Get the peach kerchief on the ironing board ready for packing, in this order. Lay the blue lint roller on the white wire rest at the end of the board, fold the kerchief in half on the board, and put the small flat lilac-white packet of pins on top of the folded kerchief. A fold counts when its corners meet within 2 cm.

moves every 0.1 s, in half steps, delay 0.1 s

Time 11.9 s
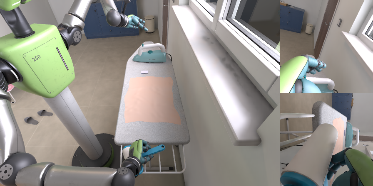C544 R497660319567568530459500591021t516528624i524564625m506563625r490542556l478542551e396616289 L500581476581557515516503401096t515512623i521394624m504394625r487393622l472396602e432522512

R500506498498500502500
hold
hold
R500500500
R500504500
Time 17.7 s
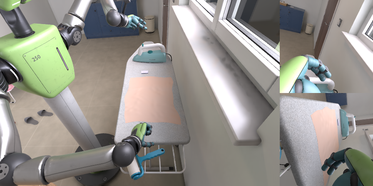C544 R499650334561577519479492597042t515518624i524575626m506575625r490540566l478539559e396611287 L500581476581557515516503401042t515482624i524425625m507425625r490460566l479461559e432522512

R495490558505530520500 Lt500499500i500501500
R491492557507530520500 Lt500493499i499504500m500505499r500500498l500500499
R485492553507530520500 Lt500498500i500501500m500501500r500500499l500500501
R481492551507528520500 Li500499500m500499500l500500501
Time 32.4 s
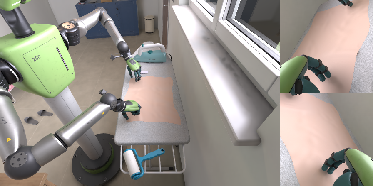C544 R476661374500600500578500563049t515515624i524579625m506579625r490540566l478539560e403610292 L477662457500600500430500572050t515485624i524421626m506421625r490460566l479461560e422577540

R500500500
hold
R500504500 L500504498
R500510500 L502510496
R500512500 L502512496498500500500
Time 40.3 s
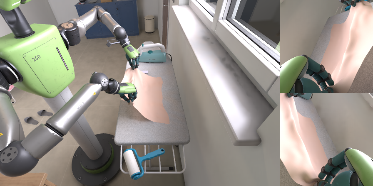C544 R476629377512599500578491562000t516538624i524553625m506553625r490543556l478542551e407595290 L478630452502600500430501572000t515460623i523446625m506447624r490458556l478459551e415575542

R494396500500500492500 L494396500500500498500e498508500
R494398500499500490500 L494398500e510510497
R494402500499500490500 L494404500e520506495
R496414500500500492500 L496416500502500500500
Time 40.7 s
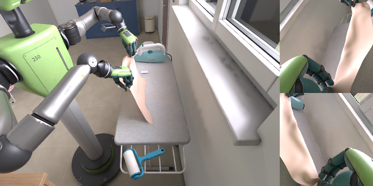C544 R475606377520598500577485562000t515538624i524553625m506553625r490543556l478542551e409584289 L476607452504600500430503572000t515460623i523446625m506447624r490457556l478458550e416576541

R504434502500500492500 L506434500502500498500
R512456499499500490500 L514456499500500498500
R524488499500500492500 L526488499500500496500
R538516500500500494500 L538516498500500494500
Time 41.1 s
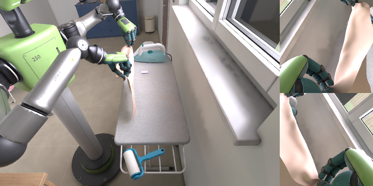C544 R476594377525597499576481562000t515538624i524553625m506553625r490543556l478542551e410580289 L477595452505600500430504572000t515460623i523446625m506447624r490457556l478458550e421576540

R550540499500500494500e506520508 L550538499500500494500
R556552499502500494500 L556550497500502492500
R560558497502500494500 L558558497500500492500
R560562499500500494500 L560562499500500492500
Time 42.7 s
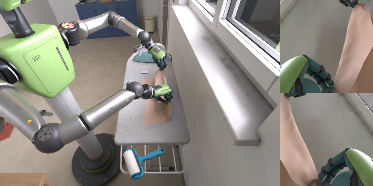C544 R524641376542591500571467563000t515538624i524553625m506553625r490543556l478542551e420605309 L526642451525597500433517572000t515460623i523446625m506447624r490457556l478458550e442583529

R496516498499500512500 L492518498500500506500
R482508497501502522500 L474508497501500514500
R468502496501500528500 L458502498501500516500
R456500496500500530500 L448502499501500516500
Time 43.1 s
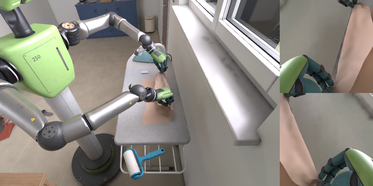C544 R522645376532595500574475562000t515538624i524553625m506553625r490543556l478542551e421603310 L523646451519598500432513572000t515460623i523446625m506447624r490457556l478458550e441583530

R450502497500500530500 L442506499499500518500
R452508499501500528500 L444510497499500518500
R460510496502500530500 L452510497501500518500
R468510498501500528500 L460510496501500516500
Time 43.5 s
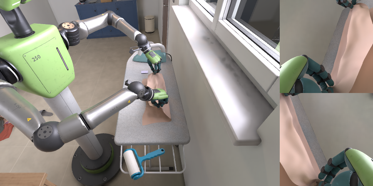C544 R511646375511599500578491562000t515538624i524553625m506553625r490543556l478542551e421601308 L510647450507600500431505572000t515460623i523446625m506447624r490457556l478458550e438582532

R484506499501500518500e506488504 L478506499501500512500
hold
hold
hold
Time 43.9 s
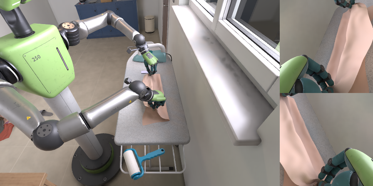C544 R508647375500600501578500562000t515538624i524553625m506553625r490543556l478542551e421600308 L506648450500600500430500572000t515460623i523446625m506447624r490457556l478458550e438582532

L500500500
hold
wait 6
R500506502 L504506502
R502512504 L508514504
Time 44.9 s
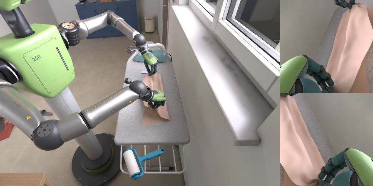C544 R508647375500600500578500562000t515538624i524553625m506553625r490543556l478542551e422600308 L506648450500600500431500572000t515460623i523446625m506447624r490457556l478458550e438582532

R502518504 L506518504
R500520502 L502520504
R494522500 L494522504
R488524501 L488522503
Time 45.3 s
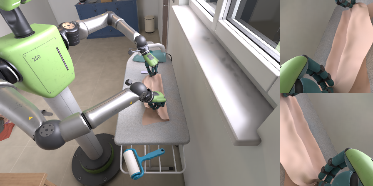C544 R508651376500600500578500562000t515538624i524553625m506553625r490543556l478542551e421602309 L507652451500600500431500572000t515460623i523446625m506447624r490457556l478458550e439583531

R484522499 L480522501
R482522497 L478520501
R482520497 L480518501
R486518499 L486514501
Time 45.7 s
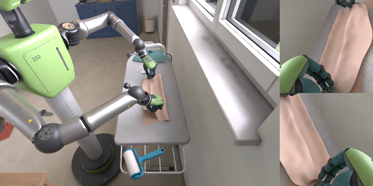C544 R504656375500600500578500562000t515538624i524553625m506553625r490543556l478542551e419605307 L503657451500600500431500572000t515460623i523446625m506447624r490457556l478458550e437583532

R492516498 L494516500
R498518500 L500518500
R502518502 L504518498
R502516502 L504516498e510498493
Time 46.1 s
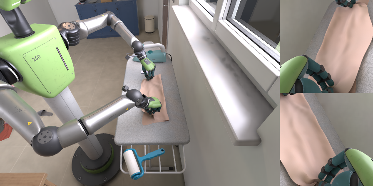C544 R503660375500600500578500562000t515538624i524553625m506553625r490543556l478542551e418607307 L502661451500600500431500572000t515460623i523446625m506447624r490457556l478458550e438584532

R502512500 L502512498
R502508500 L504506500
R502504502
L500502500
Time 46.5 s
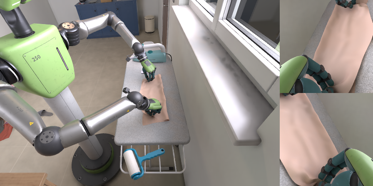C544 R503662376500600500578500562000t515538624i524553625m506553625r490543556l478542551e418608308 L502663451500600500431500572000t515460623i523446625m506447624r490457556l478458550e439584531

hold
hold
hold
R500500496500494498500 L500500500498486498500
R500500494502490496500 L498500498498474498500
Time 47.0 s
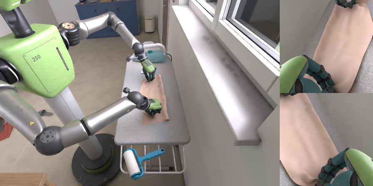C544 R504662376500600500578500563000t515538624i524553625m506553625r490543556l478542551e418608308 L502663451500600500430500571000t515460623i523446625m506447624r490457556l478458550e439584531

R500502494502488496500 L498502498498468496500
R500502496502488498500 L500502498496470496500
R500502498 L500502498498482498500
R500504498 L500502498
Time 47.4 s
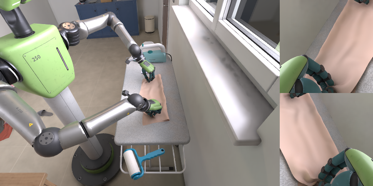C544 R504662375502600502572497569000t515538624i524553625m506553625r490543556l478542551e417609307 L502663451503600498416503554000t515460623i523446625m506447624r490457556l478458550e438584531

R500504500
L500504500
hold
R500502500
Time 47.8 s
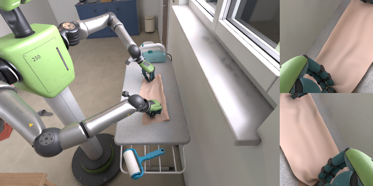C544 R504663374502600502572497569000t515538624i524553625m506553625r490543556l478542551e417609307 L502664451503600498415503553000t515460623i523446625m506447624r490457556l478458550e439585531

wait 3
Rt499494501
Rt499491502
Ri499496499m500496498
Rt499492501
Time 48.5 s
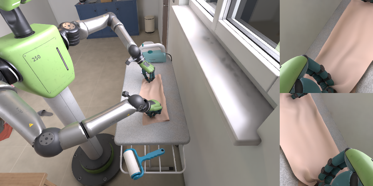C544 R504663375502600502572497569001t515534625i523550624m506550624r490543556l478542551e417609307 L502664451503600498415503553000t515460623i523446625m506447624r490457556l478458550e439585531

Rt499493500
Rt499493501
Rt499492501
Rt498491501
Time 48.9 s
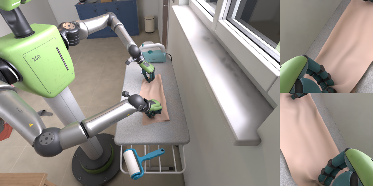C544 R504663375502600502572497569006t514527626i523549624m506549623r490543556l478542551e417609307 L502664451503600498415503553000t515460623i523446625m506447624r490457556l478458550e439585531

Rt499493500
Rt499493500
Rt499493500
Rt499492500
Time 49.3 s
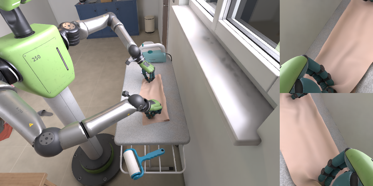C544 R504663375502600502572497569012t513522626i523549624m506549623r490543556l478542551e417609307 L502664451503600498415503553000t515460623i523446625m506447624r490457556l478458550e439585531

Rt499492500
Rt499492500
Rt499492500
Rt499493499
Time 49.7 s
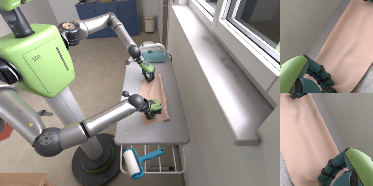C544 R504663375502600502572497569019t511515626i523549624m506549623r490543556l478542551e417609307 L502664451503600498415503553000t515460623i523446625m506447624r490457556l478458550e439585531

Rt499494499
hold
hold
hold
R496500498t500499500
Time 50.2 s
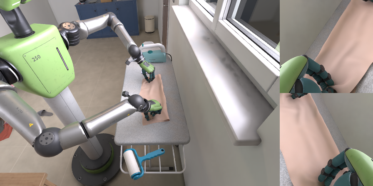C544 R504663374502600502572497569024t511510625i523549624m506549623r490543556l478542551e417609307 L502664451503600498415503553000t515460623i523446625m506447624r490457556l478458550e439585531

R492500494
R492500492
R492500494
R492500494
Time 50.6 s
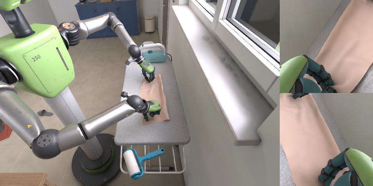C544 R502663373502600502572497569024t511510625i523549624m506549623r490543556l478542551e416609305 L502664451503600498416503553000t515460623i523446625m506447624r490457556l478458550e439585531

R492500494
R492500492
R492500494
hold
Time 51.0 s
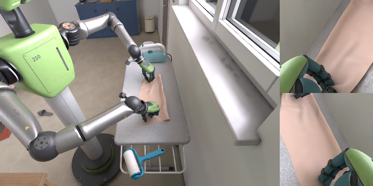C544 R500663372503600502572497569024t511509625i523549624m506549623r490543556l478542551e414609303 L502664451503600498416503553000t515460623i523446625m506447624r490457556l478458550e439585531

R498500498
hold
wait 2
Lt499507501
Lt499509502
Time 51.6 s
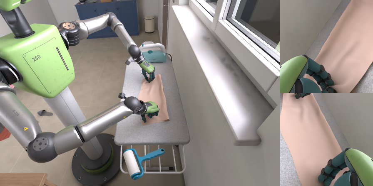C544 R500663372502600502572497569024t511509625i523549624m506549623r490543556l478542551e414609303 L502664451503600498415503553000t515460623i523446625m506447624r490457556l478458550e439585531

Li500503499
Lt499509501
Lt499509501
Lt499509501
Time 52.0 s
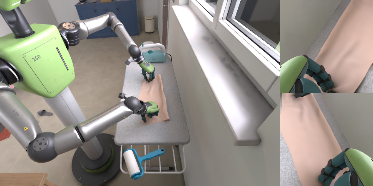C544 R500663372502600502572497569024t511509625i523549624m506549623r490543556l478542551e414609303 L502664450503600498416503553006t514470625i523449624m506450623r490457556l478458550e439585531

Lt499509501
Lt499509500
Lt499509500
Lt499509500
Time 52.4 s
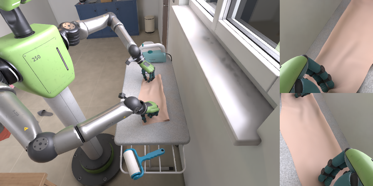C544 R500663372502600502572497569024t511509625i523549624m506549623r490543556l478542551e414609303 L502664450503600499415503553015t512479625i523449623m506450623r490457556l478458550e439585531

Lt499509500
Lt499509500
Lt499509499
Lt499508499
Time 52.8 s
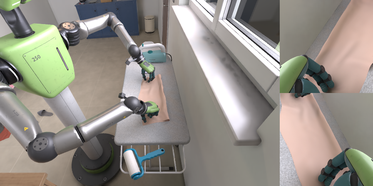C544 R500663372502600502572497569024t511509625i523549624m506549623r490543556l478542551e414609303 L502664450503600499415503553023t511488625i523449623m506450623r490457556l478458550e439585531

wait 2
Lt500501500
hold
L498500500
R498500496e498494494 L494500500
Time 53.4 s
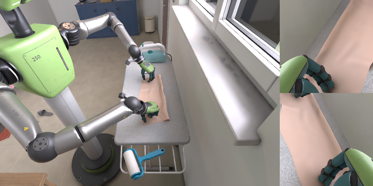C544 R500663372502600502572497569024t511509625i523549624m506549623r490543556l478542551e414609303 L502664451503600499416503553029t510494624i523449623m506450623r490457556l478458550e439585531

R496500494e496494492 L490502499
R494500494e496498492 L490502499
R494502494e494500494 L490500499
R496502494 L492500498
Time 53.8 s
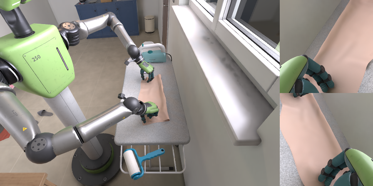C544 R499663371502600502572497569025t511509625i523549624m506549623r490543556l478542551e414608302 L501664450503600499416503553029t510493624i523449623m506450623r490457556l478458550e438584532

hold
hold
hold
R500496500
R500492502
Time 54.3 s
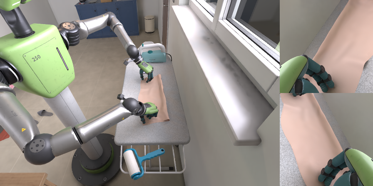C544 R498663370502600502572497569025t511509625i523549624m506549623r490543556l478542551e413608301 L500664450503600499416503553029t510493624i523449623m506450623r490457556l478458550e438584532

R504490506
R509494512
R511500515
R511504515
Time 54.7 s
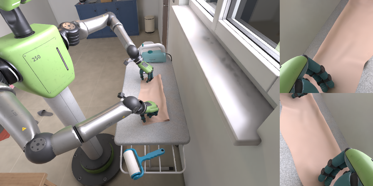C544 R500662372502600502572497569025t511509625i523549624m506549623r490543556l478542551e415608303 L500664450503600499415503553029t510494624i523449623m506450623r490457556l478458550e438584532

R509506510
R504508504
R500506502
R498504500 L498502500
